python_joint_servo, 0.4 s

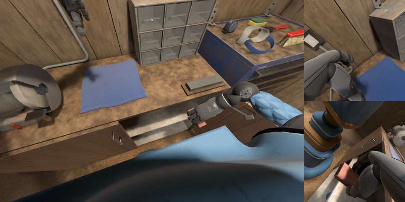R joints -33 55 23 137 87 -72 -75, 269 -307 798, 18 0 -98, -6 100 -1, 37, tips 16 19 124, 26 72 124, 6 73 125, -15 73 121. L joints 115 23 -78 89 71 -93 64, 593 76 1140, 0 0 -100, -100 0 0, 96, tips 17 13 122, 29 -106 123, 6 -107 125, -18 -107 121. Torso joints 297. Camera 146 -22 1285, 51 -16 -85, -31 -95 0
right.servo_j([-0.581, 0.957, 0.404, 2.391, 1.517, -1.254, -1.303])
right.gripper.move(0.037)
right.move_thumb(0.016, 0.019, 0.124)
right.move_index(0.026, 0.072, 0.124)
right.move_middle(0.006, 0.073, 0.125)
right.move_ring(-0.015, 0.073, 0.121)
left.servo_j([2.003, 0.395, -1.366, 1.551, 1.246, -1.628, 1.114])
left.gripper.move(0.096)
left.move_thumb(0.017, 0.013, 0.122)
left.move_index(0.029, -0.106, 0.123)
left.move_middle(0.006, -0.107, 0.125)
left.move_ring(-0.018, -0.107, 0.121)
torso.move(0.297)

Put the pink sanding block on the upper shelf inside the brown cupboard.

right.servo_j([-0.475, 0.788, 0.027, 2.303, 1.122, -1.060, -1.164])
right.gripper.move(0.022)
right.move_thumb(0.020, 0.048, 0.116)
right.move_index(0.025, 0.056, 0.120)
right.move_middle(0.006, 0.064, 0.122)
right.move_ring(-0.015, 0.070, 0.120)
left.servo_j([2.002, 0.396, -1.367, 1.552, 1.246, -1.627, 1.115])
